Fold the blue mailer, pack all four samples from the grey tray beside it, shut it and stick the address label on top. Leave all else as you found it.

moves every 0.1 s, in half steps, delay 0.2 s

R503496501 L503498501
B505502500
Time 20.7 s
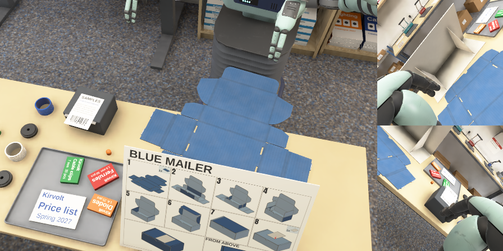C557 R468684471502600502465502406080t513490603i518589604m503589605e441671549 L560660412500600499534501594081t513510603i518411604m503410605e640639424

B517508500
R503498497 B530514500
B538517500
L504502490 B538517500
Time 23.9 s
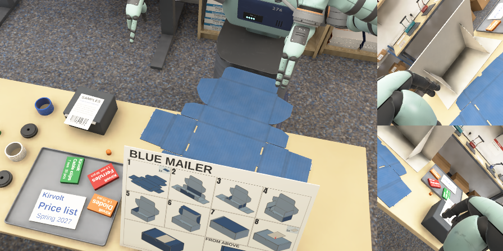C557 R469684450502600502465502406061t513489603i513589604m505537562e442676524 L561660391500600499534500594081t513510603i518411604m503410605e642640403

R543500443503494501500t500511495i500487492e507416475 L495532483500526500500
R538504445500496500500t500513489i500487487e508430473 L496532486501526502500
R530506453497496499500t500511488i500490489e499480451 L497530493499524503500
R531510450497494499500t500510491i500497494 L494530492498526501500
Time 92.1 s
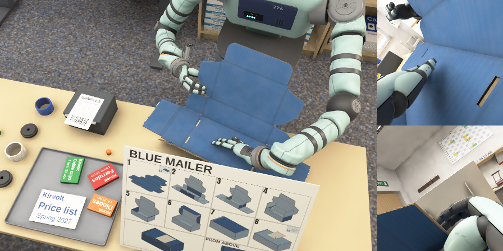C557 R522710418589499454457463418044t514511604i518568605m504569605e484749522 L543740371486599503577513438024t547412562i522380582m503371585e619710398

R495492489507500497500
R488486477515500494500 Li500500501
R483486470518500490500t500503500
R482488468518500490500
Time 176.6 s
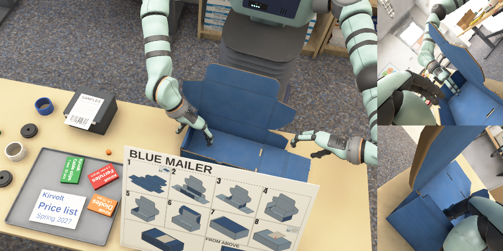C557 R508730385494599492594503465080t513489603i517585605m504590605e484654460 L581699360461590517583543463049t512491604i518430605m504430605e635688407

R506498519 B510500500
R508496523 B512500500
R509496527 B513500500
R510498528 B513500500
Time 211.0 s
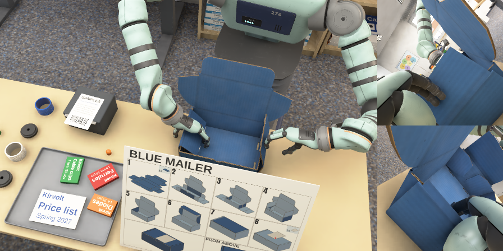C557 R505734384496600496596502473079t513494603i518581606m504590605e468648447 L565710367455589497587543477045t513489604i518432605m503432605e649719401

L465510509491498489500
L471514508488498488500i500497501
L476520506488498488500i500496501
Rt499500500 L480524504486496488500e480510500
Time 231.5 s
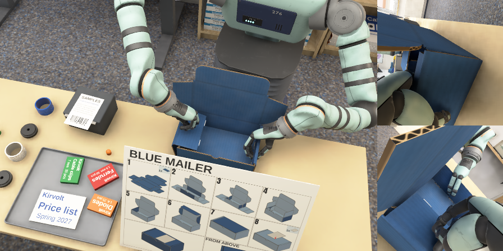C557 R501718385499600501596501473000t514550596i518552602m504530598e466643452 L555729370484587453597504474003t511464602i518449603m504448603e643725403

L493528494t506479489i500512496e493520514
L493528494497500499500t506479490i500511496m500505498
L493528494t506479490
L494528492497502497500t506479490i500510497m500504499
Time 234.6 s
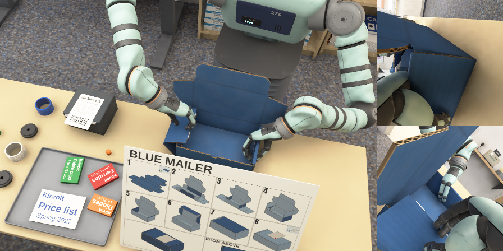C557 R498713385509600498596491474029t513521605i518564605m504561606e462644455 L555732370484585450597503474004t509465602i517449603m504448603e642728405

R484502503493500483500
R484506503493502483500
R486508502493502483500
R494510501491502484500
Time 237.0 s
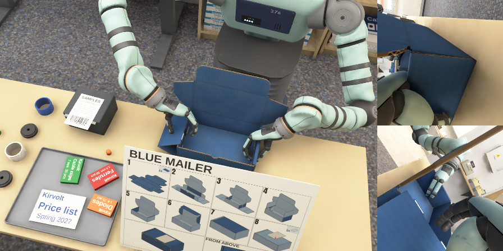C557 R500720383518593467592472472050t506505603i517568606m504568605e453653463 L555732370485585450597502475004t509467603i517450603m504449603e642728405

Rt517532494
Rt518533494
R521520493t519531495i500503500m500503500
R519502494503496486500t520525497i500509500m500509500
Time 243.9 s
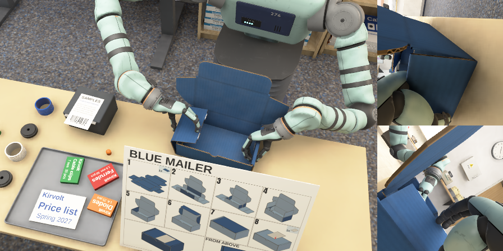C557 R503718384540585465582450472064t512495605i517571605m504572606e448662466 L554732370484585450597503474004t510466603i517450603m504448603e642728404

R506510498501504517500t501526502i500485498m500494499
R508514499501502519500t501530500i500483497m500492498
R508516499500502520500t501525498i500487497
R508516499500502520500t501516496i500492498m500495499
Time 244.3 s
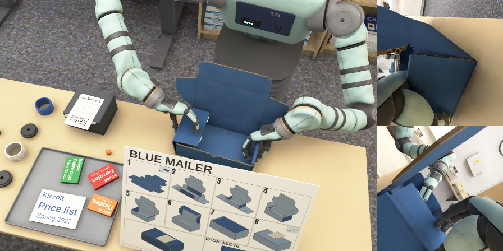C557 R503720384531588464586458471042t512508607i517560605m504566605e448660467 L554732370485585450597503474004t510466603i517450603m504448603e642728404

R511516495498502520500t503515496i500495499m500495499
R513520495497504519500t504524492i499484497m500484498
R513524495497504519500t505525492
R515526494496502517500t504516496i500492499m500492500
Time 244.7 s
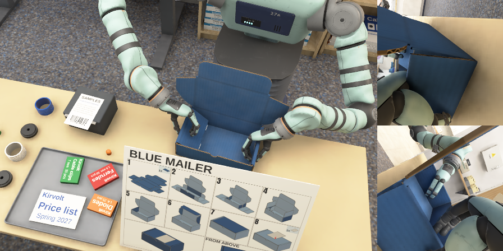C557 R503723383516591461590471469025t511516605i517550602m504558603e451655465 L554732370485585450597502474004t510466603i517450603m504448603e642728404

R516520496498500510500t504509498i501499500m500500501
Rt504505500i501503501m500504502
R509508496502498499500t505504500i500504501
Rt505504500i500504501m500503501
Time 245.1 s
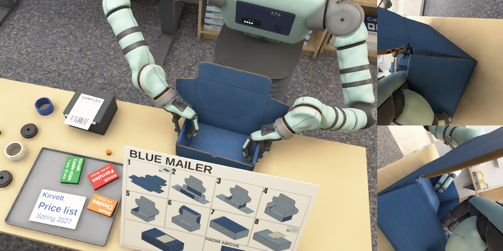C557 R503725383506591459592479468016t508517603i517543602m504547603e453652463 L555732370485585450597502475004t510466603i517450603m504449603e642728404

Rt504503500m500502501
Ri500502501m500502501
Rt503503501
Rt503503500
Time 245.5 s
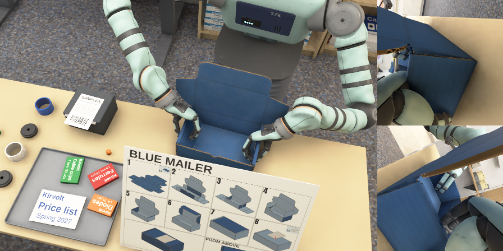C557 R504726383506591459593480468025t509512604i517549604m504551605e453652462 L555732370485585450597502475004t510466603i517450603m504449603e642728404

Rt503503500m500501500
Ri500501500
R500504500501500502500t502512499i500494498m500498499
R496506502498500505500t503526495i500486494m500493497
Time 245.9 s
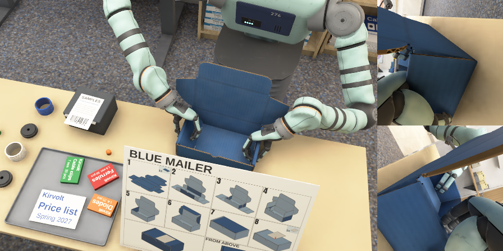C557 R504726383506591459593479468028t510511604i517550605m504553605e453652462 L555732370485585450597502475004t510466603i517450603m504449603e642728404

R494506502498500505500t505538487i499478489m500489495
R494506502499500507500t506538485i499479489m500490495
R496508502497500508500t506537484i498477488m500491497
R496512502497500508500i498476487m501491497
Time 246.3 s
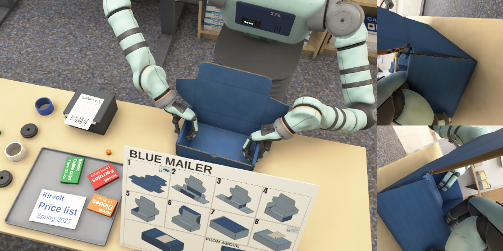C557 R502727383503591458593482468015t510518604i518545603m504546602e453652463 L555732370485585450597502475004t510466603i517450603m504449603e642728404

R494514502499500507500i499475486
R492516501501502508500m501490495
R490518502501502508500
R487520501499500509500t507536483i499476487m500490495
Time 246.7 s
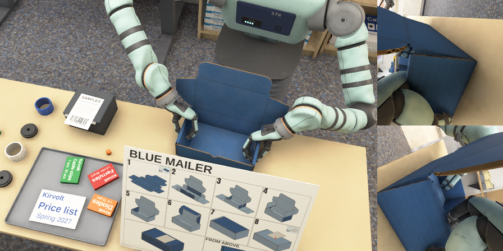C557 R502727383498590456594487468013t510521603i517547604m504547603e454650463 L555732370485585450597502475004t510466603i517450603m504448603e642728404

R487524501499500509500
R486526502500502511500
hold
R485526500
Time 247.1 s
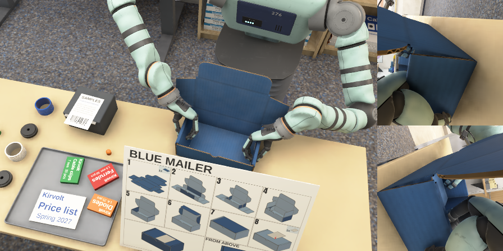C557 R501727384492588454594492468013t510522603i517548605m503547603e456648462 L555732370485586450597502475004t510466603i517450603m504448603e642728404

hold
hold
R485522500503502501500
R485518500502502499500
R485514500501502497500
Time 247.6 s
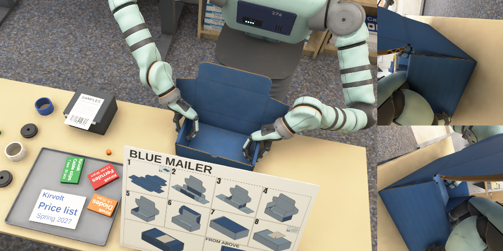C557 R501727384491588454595493468013t510522603i517548605m503548603e456647462 L555732370485586450597502475004t510466603i517449603m504448603e642728404

R485510500501500497500
R485506500500500496500
R487504501498502496500
R487500501498502496500
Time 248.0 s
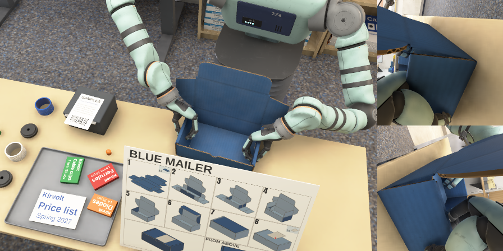C557 R501727384494588453594489469013t511523603i517549605m503548604e455648463 L555732370485586450597502475004t510466603i517450603m504448603e642728404

R487498501
R489498500499502498500
hold
Lt506478489i500511496m500506498
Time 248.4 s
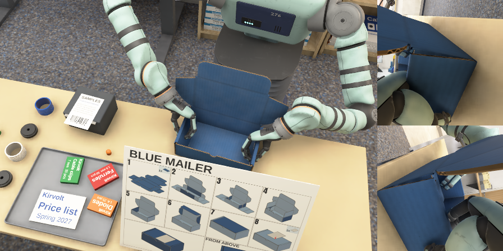C557 R500727384497588453594486468013t511524603i518549605m503549604e453650465 L554732370485586450597502475004t510465603i517449603m504448603e642728404

hold
Rt504526490i499479490m501490496
R497502499504502505500t501509498i500493498m500497499
R501504497508502509500t500499500i501500500m500501500
R503506497508502509500i501501500
R506508498508500509500t500499500i500502500m500502500
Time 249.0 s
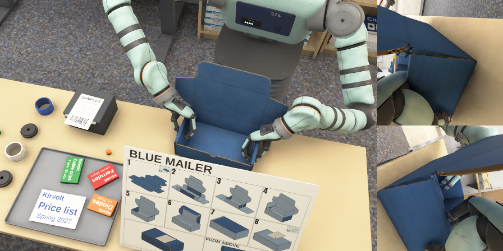C557 R500727384497588453594486468013t511523603i517550605m503549605e453650464 L554732370485586450597502475004t510465603i518449603m503448603e642728404

R506508498510500509500t500499500i499502500m500502500
R506508498510502509500t501496500i499506500m500507500
R505508496510502509500t502495500i500510499m500510500
R505510496510500509500i500509499
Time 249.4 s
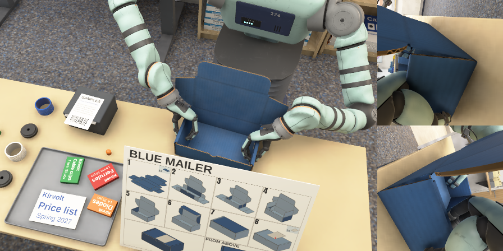C557 R501728384491591459594495467020t511520604i518553606m502551605e459644460 L554732370485585450597502475004t510465603i518449603m503448603e642728404

R505512496511500506500t501499501i500506499m501504501
R503512497509500507500t501502500
Rt500503500
R500502500503500501500t500502500i500499500m500499500
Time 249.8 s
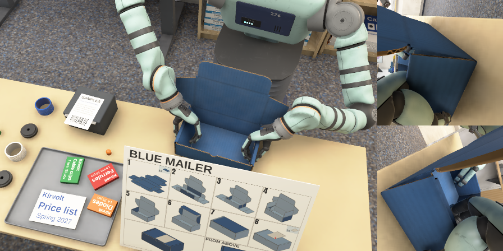C557 R501730384485593466594503466034t512515604i517564605m503561605e465641455 L554732370485585450597502475004t510465603i518449603m503448603e642728404

Rt501510499i500495500m500496499
Rt502521495i500487498m500492497
Rt502522494i500487497m500492497
R503498501t503528490i500485496m500492497
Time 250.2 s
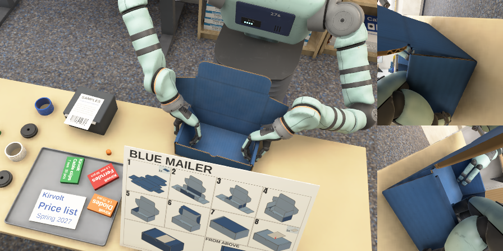C557 R501731384484594469594505467031t513518604i517563605m503560605e467640454 L554732370485585450597502475004t510465603i518449603m503448603e642728404

R501496502t504532486i499485495m501493498
R498496501t505534483i499483494m501491497
R496498502499500498500i500482494
R494498502t505535482i500478492m500486495
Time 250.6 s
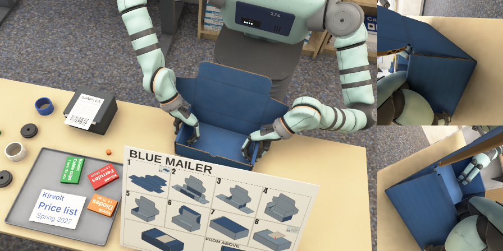C557 R500731384484594469594505467020t513524604i517557604m503556604e466640455 L554732370485585450597502475004t510465603i518449603m503448603e642728404

R495496504
R497494503i499482492m500488496
Rt505529485i499483493m501490497
Rt505529484i498482492m501488496
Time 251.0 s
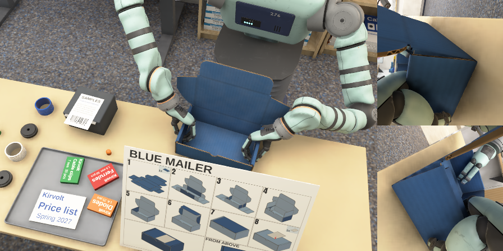C557 R498731385485594468594504466003t513533601i518549603m503549602e464640456 L554732370485585450597502474004t510465603i518449603m503448603e642728404

Rt504526487i498484493m500489496
Rt505529483i500481491m500487494
hold
R502500499499500498500m501486493
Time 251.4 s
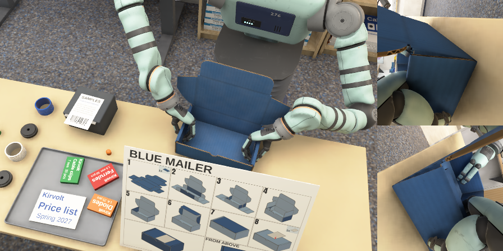C557 R498730385485594468594504467003t512533602i516549604m504549604e464640456 L554732370484585450597503474004t510465603i518449603m503448603e642728404

R502502499496500500500t503524488i498485493m501488494
R501502502494500500500t502517493i498490496m501491496
R501502502492500501500
R499504498492500501500t502516494i500492497
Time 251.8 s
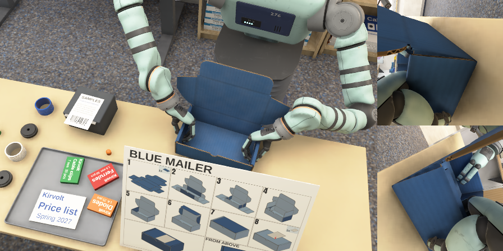C557 R498731385485593467594503467003t513533602i518549604m503549604e463641457 L554732370484585450597503474004t510465603i518449603m503448603e642728404

R499506498492500501500t502515494
R500508500492500501500t502516494
R498508501492500501500t502518492i500490496m501490495
R498510501492500501500t503520491i500489496m501489495
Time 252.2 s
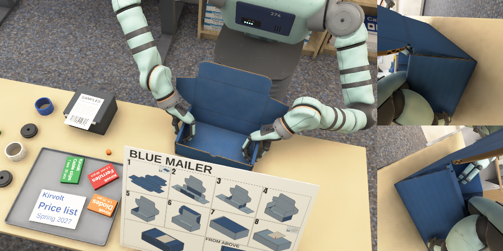C557 R498732385484591461594502467004t512532603i517549604m503549604e461643458 L554732370485585450597502475004t510465603i518449603m503448603e642728404

R498514501492500501500t503521491i500488495m500488494
R498518501492500501500t503520491m500488494
R499524498494502501500t504520491
R499528498494500502500t504522490m501491497
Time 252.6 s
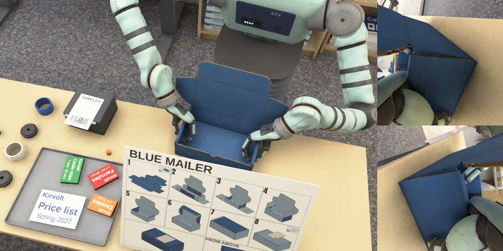C557 R498732385484588455594501467003t512533603i518549604m504549604e459645459 L554732370485585450597502475004t510465603i518449603m503448603e642728404

R497528499496500502500
hold
hold
L501514497498504501500t504483493i500508498m500504499
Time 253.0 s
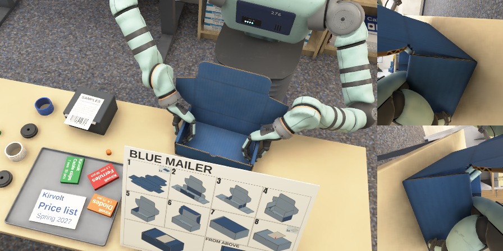C557 R498733385483586451594500466003t511533603i518548603m504549605e457647460 L554732370485585450597502475004t510465603i518449603m503448603e642728404

L499512498499506503500t501494498i500503499m500501500
L498508496499508503500t500501500i500499500m500499500
L498504496499508503500i500498500
L498498496501506502500t501500499i500497500m500497500
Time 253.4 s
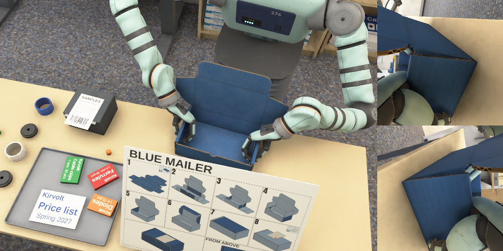C557 R498733385483586452594500465003t511532603i518548603m503549605e457647460 L554732370485586451596502474005t509466603i518450603m503448604e642728404

L498490496501506502500t501501499i500497500m500497500
L498482496505506502500t501506500i500494501m500494501
R497524499 L497476499509504501500t502518500i500487501m500488501
L499466498514504498500t502519501i500485501m500487501
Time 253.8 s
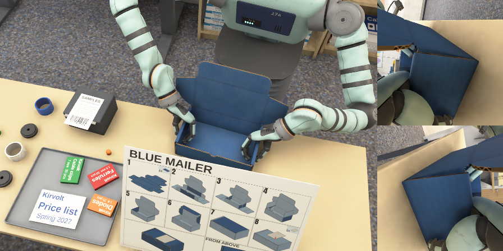C557 R498733384483586452594500465003t511532603i518548603m503549605e457647460 L554731370482586453595503470011t510469603i518447603m503445604e642727403

L501456497523502497500t502513501i500490501m500492501
L503450497527502497500i500497501m500498501
L504448498527502497500i500501500e491454478
L503448503528502499500
